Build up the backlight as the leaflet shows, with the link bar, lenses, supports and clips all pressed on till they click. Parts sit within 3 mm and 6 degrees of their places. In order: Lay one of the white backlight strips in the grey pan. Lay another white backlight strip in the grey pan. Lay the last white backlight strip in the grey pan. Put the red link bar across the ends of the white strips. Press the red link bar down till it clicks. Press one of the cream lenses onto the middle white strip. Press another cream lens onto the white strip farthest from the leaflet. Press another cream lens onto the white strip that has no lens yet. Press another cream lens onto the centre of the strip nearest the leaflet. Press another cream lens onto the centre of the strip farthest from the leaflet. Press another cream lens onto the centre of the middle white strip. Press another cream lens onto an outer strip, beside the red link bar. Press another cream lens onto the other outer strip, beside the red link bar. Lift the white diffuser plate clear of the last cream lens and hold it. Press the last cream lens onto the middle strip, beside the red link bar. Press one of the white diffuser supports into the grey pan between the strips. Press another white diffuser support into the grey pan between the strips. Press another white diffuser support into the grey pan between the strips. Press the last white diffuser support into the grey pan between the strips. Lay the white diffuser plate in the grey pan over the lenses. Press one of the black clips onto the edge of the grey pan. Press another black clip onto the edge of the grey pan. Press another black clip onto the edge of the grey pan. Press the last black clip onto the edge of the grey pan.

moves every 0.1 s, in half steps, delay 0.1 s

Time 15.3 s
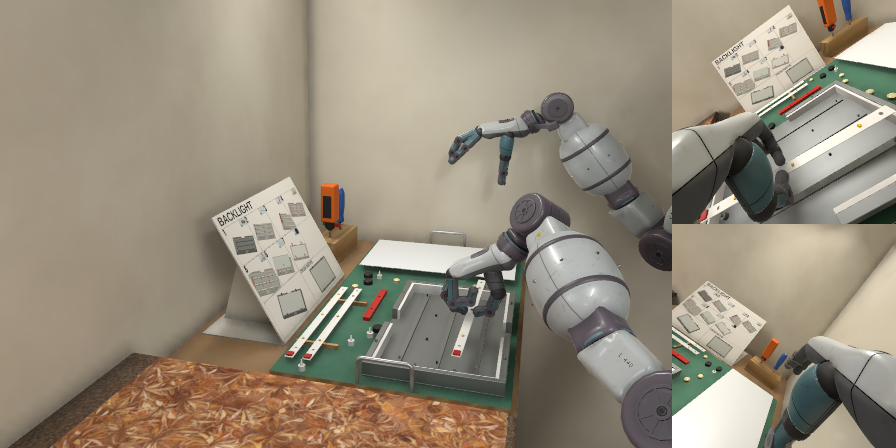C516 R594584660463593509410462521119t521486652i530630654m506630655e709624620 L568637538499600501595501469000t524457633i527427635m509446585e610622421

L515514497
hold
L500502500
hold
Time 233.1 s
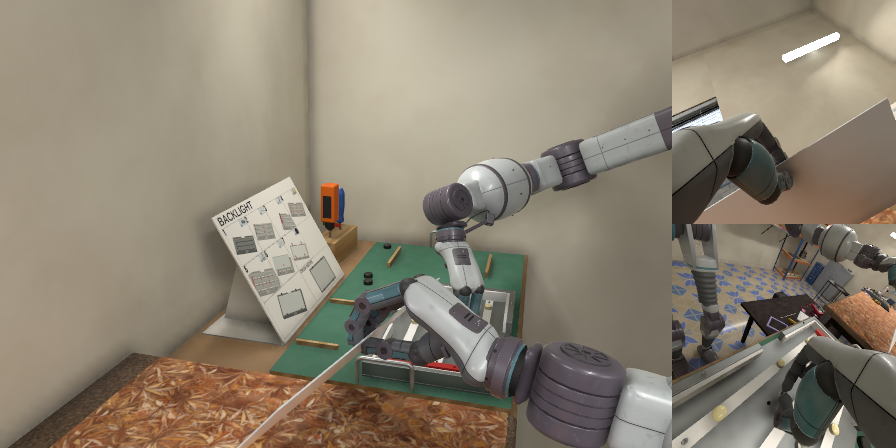C516 R566645554499599512508512401000t525543633i527571636m509554586e648579641 L508590424427550547542587473000t522454652i529438653m505437653e663599357

R516478526
R512490521m500500496
R507496510
hold
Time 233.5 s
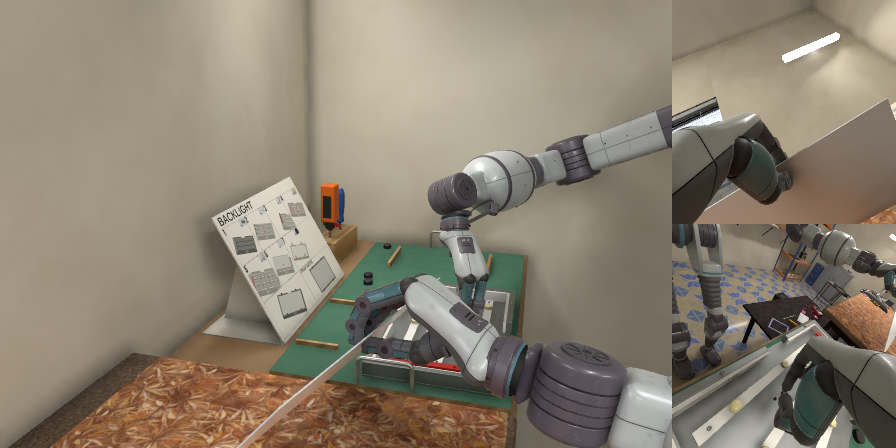C516 R569641559499599512508512401000t524543633i527571636m509554581e652576645 L508589424427550547542587473000t522454652i529438653m505437653e663599357

Ri501494497m500501498
hold
R502508499
R503520500
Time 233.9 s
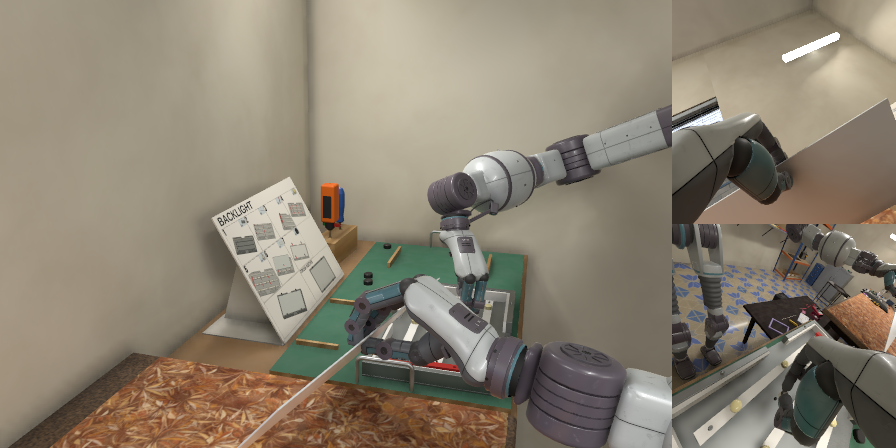C516 R569641559499599512508512401000t524543633i527571636m509555579e652576645 L508590424427550547542587473000t522454652i529438653m505437653e663599357

R503526500
R500520500
R500514500e498498501
R500510500
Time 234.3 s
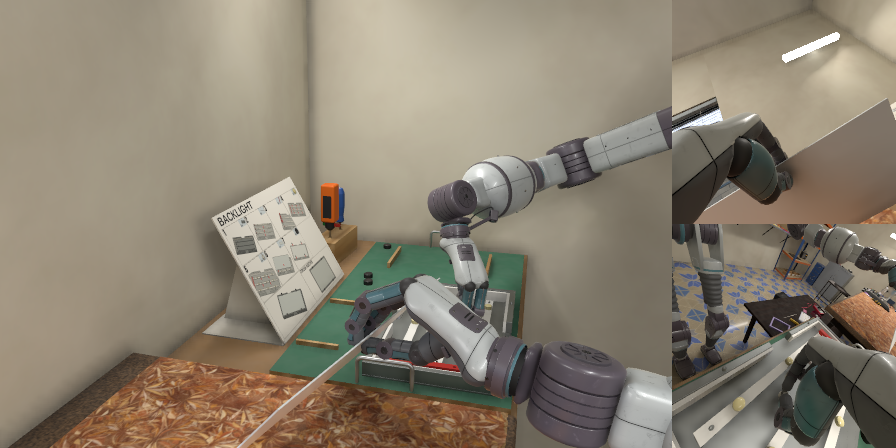C516 R569645559499599512508512401000t524543633i527571636m509555579e652578644 L508590424427550547542587473000t522454652i529438653m505437653e664599357

R500508500
R500508500
R500510500
R500514500
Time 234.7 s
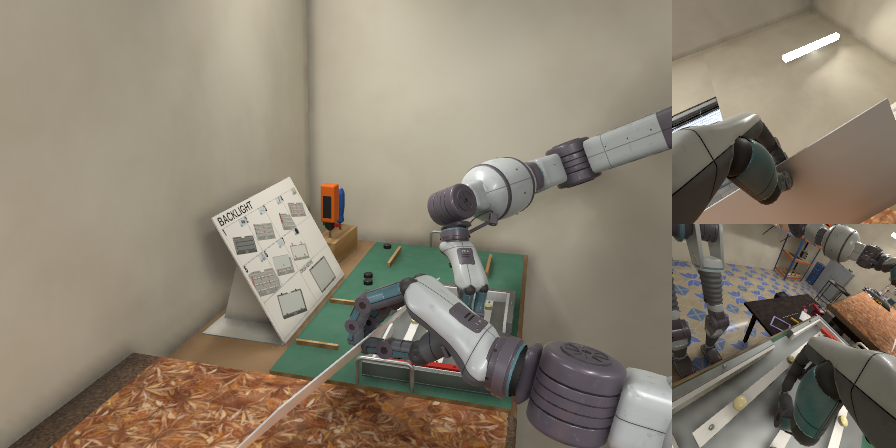C516 R569647559499599512508512401000t524543633i527571636m509555579e652578644 L508589424427550547542587473000t522454652i529438653m505437653e663599357

R500516500
hold
R500510500
R500502500
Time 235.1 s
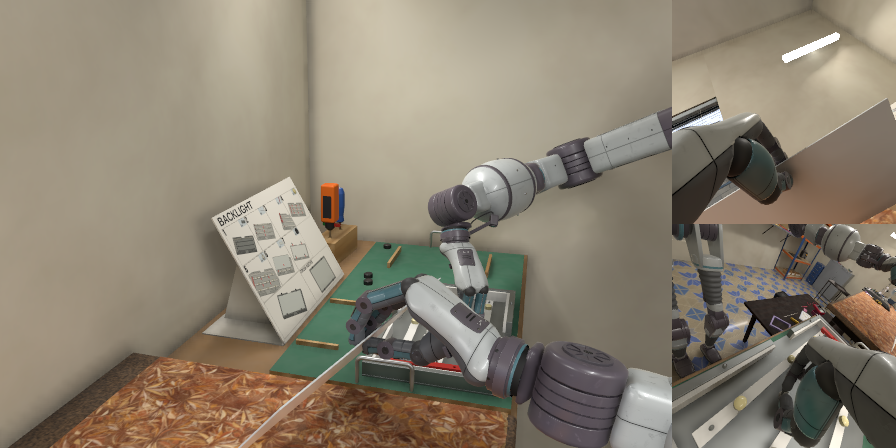C516 R569647559499599512507512401000t524542632i527570635m509555579e652578644 L508590424427550547542587473000t522454652i529438653m505437653e664599357

R500500500
R498500501 Lt504475490m501508496
hold
R500500500
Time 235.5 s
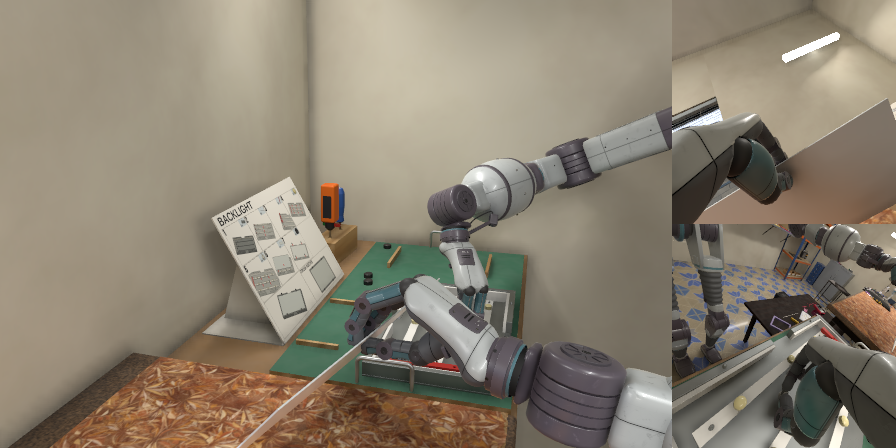C516 R569647559499599512508512401000t524543633i527570635m509555579e652578644 L508590424427550547542587473000t521454652i529438653m505437653e663599357

hold
R500498500
R500492500
R500486500
